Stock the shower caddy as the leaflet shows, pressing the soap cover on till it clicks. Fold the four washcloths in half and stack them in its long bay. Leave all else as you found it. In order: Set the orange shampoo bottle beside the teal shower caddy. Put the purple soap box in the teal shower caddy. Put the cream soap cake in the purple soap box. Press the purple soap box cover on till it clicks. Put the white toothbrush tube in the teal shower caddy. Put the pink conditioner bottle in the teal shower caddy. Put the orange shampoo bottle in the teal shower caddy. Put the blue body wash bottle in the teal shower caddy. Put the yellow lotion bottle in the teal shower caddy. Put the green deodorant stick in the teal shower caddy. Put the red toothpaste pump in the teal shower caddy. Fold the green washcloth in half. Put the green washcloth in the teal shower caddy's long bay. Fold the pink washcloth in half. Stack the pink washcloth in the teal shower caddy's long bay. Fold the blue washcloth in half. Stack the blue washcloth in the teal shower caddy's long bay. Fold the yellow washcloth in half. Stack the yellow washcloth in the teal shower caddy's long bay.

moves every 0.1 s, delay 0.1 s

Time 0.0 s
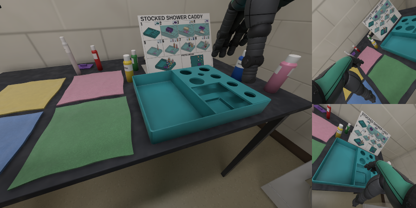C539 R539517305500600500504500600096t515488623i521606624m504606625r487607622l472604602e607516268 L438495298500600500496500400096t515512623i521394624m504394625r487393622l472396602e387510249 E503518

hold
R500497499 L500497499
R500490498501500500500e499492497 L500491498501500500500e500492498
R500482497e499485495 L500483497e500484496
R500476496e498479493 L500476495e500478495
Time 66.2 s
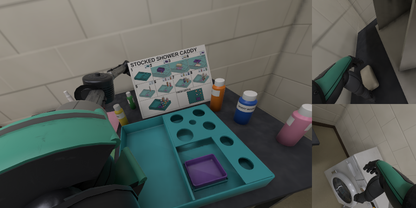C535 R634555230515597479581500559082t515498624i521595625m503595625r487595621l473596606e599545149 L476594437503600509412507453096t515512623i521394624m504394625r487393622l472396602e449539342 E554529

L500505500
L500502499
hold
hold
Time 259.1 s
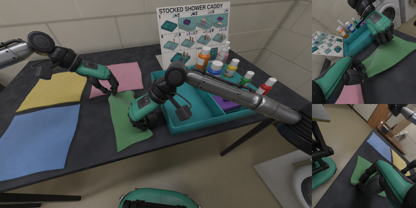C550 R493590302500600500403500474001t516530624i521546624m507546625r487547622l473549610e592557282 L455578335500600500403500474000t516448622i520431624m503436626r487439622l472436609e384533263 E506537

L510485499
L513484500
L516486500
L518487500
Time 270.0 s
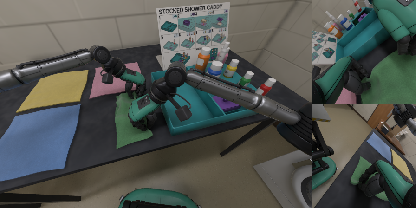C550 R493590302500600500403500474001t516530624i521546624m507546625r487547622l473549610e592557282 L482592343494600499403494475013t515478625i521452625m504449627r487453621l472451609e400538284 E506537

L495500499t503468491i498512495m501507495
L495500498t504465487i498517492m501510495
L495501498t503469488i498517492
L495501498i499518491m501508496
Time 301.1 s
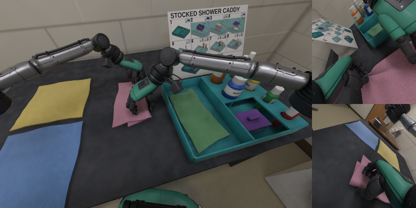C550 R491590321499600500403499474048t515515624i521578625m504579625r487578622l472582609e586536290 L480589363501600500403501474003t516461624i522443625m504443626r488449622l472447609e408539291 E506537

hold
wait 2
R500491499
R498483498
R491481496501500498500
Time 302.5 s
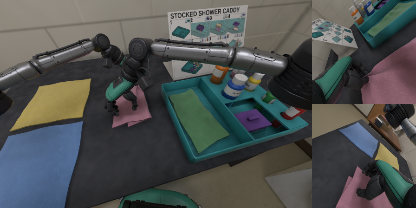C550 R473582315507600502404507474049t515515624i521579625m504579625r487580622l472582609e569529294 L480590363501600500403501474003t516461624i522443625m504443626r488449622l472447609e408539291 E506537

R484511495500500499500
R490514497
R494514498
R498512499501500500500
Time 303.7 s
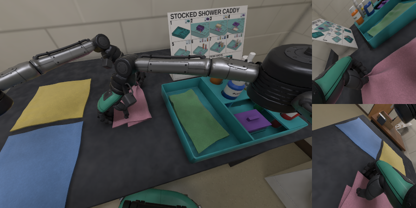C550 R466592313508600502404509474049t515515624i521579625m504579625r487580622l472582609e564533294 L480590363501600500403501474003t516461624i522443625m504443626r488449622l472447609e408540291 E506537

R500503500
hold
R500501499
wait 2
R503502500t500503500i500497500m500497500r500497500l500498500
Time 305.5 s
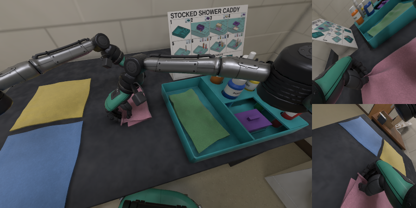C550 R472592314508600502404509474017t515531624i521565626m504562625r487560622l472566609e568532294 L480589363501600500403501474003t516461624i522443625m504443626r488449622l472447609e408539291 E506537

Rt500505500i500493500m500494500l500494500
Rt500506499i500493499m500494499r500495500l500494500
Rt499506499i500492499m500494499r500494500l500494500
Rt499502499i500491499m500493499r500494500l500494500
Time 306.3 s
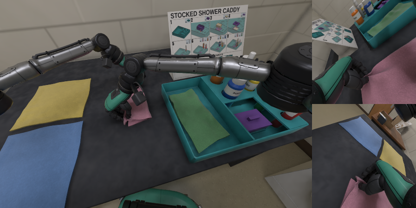C550 R472592314508600503404509474010t515531625i521557627m504554627r487549622l472552610e568532294 L480589363501600500403501474003t516461624i522443625m504443626r488449622l472447609e408539291 E506537

Rt500511497i500491497m501496497
R501498500t502523493i499485495m501494496
R502490500499500501500t503533486i499479492m501491494r500499500
R504481501499500502500t503532486
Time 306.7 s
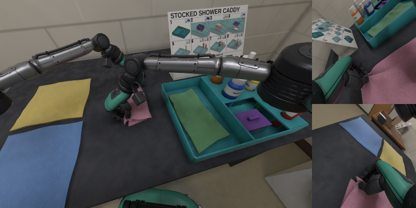C550 R472591314508600502404509474003t516534624i521553625m504553626r488548622l473549610e569532294 L480589363501600500403501474003t516461624i522443625m504443626r488449622l472447609e408539291 E506537

R506475502499500503500i500482493m501490495
R509474503500500504500t505531486i503483493m502490495
R515476504499500503500t505532486i502482493m502489495
R520480505499500503500i499482492e519493496
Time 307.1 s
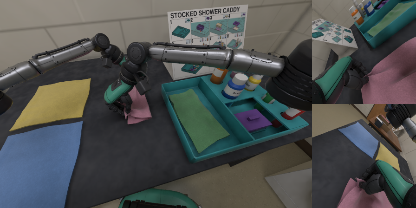C550 R475581315503600502404504474002t516535624i520551626m505552626r487549622l473549610e575529293 L480589363501600500403501474003t516461624i522443625m504443626r488449622l472447609e408539291 E506537

R523484507499500503500
R525488507t503533485i498481491m499488494
R525492508
R524494508
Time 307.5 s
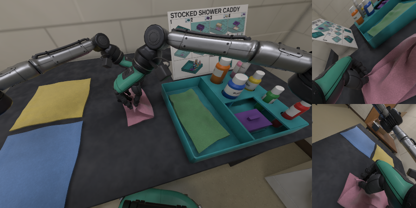C550 R485575318500600501403500474002t516535625i521551626m504552627r487549623l473549610e583528290 L480589363501600500403501474003t516461624i522443625m504443626r488449622l472447609e408539291 E506537

R521496506
R518498505
R516499504e511499495
R512499503e509498496
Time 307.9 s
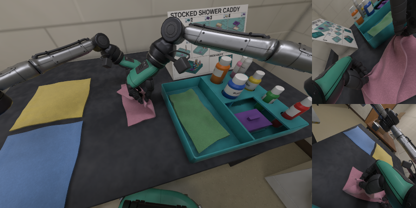C550 R494573321500600500403500474002t515535624i519551626m502552626r487549623l473549610e589529288 L480589363501600500403501474003t516461624i522443625m504443626r488449622l472447609e408539291 E506537

R506500502e504499498
R502501501e500500500
L500500500
hold
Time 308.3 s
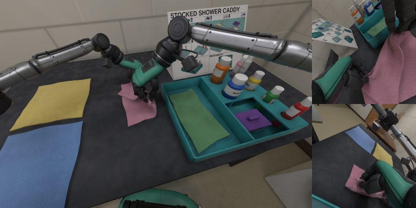C550 R496574321500600500403500474002t515535624i519551626m502552626r487549623l473549610e590529288 L480590363501600500403501474003t516461624i522443625m504443626r488449622l472447609e408539291 E506537

hold
R493502498
R486504495
R482508494
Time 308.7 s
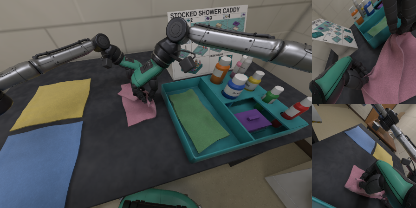C550 R493574320501600500403501474002t515535624i519551626m502552626r487549623l473549610e588529289 L480590363501600500403501474003t516461624i522443625m504443626r488449622l472447609e408539291 E506537

R481511494
R482513493
R484514493
R486515494e491504503
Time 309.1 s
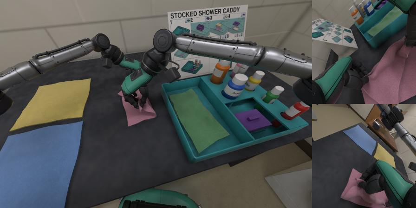C550 R486580318501600500403501474002t515535624i519551626m502552626r487549623l473549610e583531291 L480590363501600500403501474003t516461624i522443625m504443626r488449622l472447609e408539291 E506537

R489516495e494504502
R492516495e496505501
R494515496500501501500e497506501
R496512497
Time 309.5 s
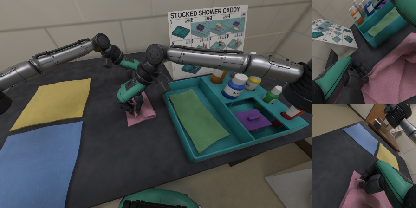C550 R482587316500600500403500474002t515535624i519551626m502552626r487549623l473549610e581533291 L480590363501600500403501474003t516461624i522443625m504443626r488449622l472447609e408539291 E506537

R497510498
R498506499
R499502500
hold
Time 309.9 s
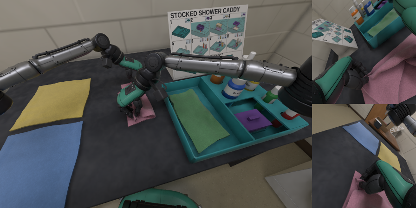C550 R481589315500600500403500475002t515535624i519551626m502552626r487549623l473549610e580534292 L480589363501600500403501474003t516461624i522443625m504443626r488449622l472447609e408539291 E506537

hold
Rt504533486i500481492l499501500
Rt502521492i501491496m502497497r499506500l498507501
Rt501498499i502510500m501511500r500515501l497521501
Rt500482500i501522500m501521500r499524501l500524501
Rt499479500i500525499m501523499r500525500l500522499
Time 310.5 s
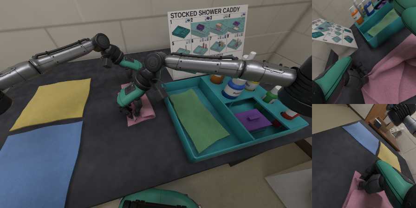C550 R481589315500600500403500475006t516535624i521555626m503557626r487558623l470561611e580534291 L480590363501600500403501474003t516461624i522443625m504443626r488449622l472447609e408539291 E506537

Rt499481500r501515499l502513499
Rt500493500r501507498l501508499
Ri500502500l501504499
hold
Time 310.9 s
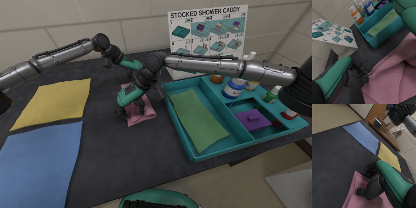C550 R481589315500600500403500475047t515515624i521578625m504578625r487577622l472579610e580534291 L480590363501600500403501474003t516461624i522443625m504443626r488449622l472447609e408539291 E506537

hold
hold
hold
R501491500
R503483501
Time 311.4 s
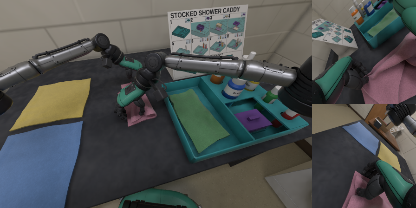C550 R481588315500600500403500475047t515516625i521578625m504578625r487578622l472580609e580534291 L480590363501600500403501474003t516461624i522443625m504443626r488449622l472447609e408539291 E506537

R511482505500500501500
R519487509499500502500
R524493512499500503500
R524498512e516502494
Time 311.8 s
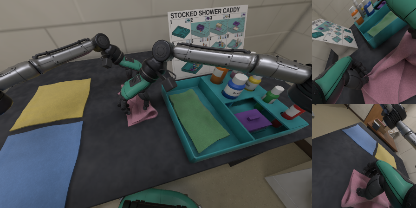C550 R488582319497600500403497475047t515516625i521578625m504578625r487578622l472580609e586534290 L480590363501600500403501474003t516461624i522443625m504443626r488449622l472447609e408539291 E506537

R521502510499500502500e514502494
R518502508
R515503506
R512503505500499501500
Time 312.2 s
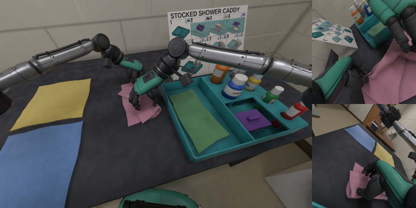C550 R496584322495600499403495475047t515516625i521578625m504578625r487578622l472580609e591535288 L480590363501600500403501474003t516461624i522443625m504443626r488449622l472447609e408540291 E506537

R507502503
hold
hold
hold
R499503500
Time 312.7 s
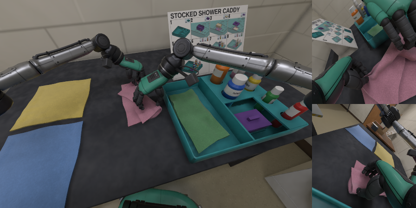C550 R498584323494600499404494474047t515516625i521578625m504578625r487578622l472580609e592536287 L480590363501600500403501474003t516461624i522443625m504443626r488449622l472447609e408539291 E506537

R499507499
R497509498
R494508498
R492507497
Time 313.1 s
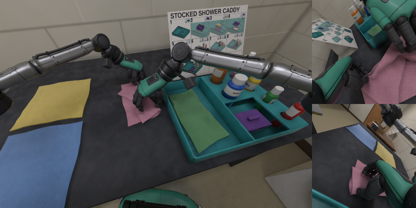C550 R496587323494600499404494474047t515516625i521578625m504578625r487578622l472580609e591537287 L480590363501600500403501474003t516461624i522443625m504443626r488449622l472447609e408540291 E506537

R491505497
R491504497
R491503497
R491503497t500501500
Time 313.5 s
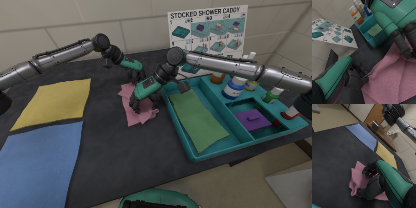C550 R492589321494600499404494474047t515516625i521578625m504578625r487578622l472580609e589538288 L480590363501600500403501474003t516461624i522443625m504443626r488449622l472447609e408540291 E506537

R492502497
R494502498
R495501498
Rt500501499
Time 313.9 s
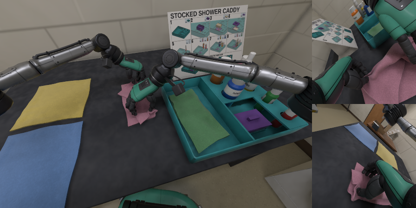C550 R490590321494600499404494474047t515516625i521578625m504578625r487578622l472580609e587539289 L480590363501600500403501474003t516461624i522443625m504443626r488449622l472447609e408540291 E506537

hold
hold
hold
R496500499
R492500498e495496502
